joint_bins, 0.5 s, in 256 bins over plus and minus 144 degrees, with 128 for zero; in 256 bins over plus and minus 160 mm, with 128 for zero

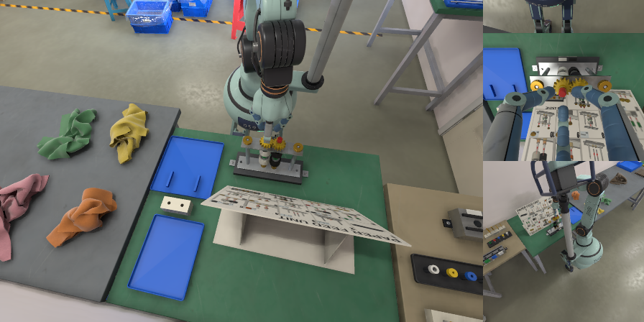R joints -16 -18 128 -4 60 -43, 262 72 983, 0 0 -100, 49 87 0, 31, tips 0 -24 146, 20 11 146, -20 11 147. Torso joints 154. Base. Camera 635 81 1484, -46 -11 -88, -19 98 -3

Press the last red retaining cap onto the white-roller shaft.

125 121 132 128 131 131 108 128 124 128 132 130 128 124 130 128 128 128 128 128
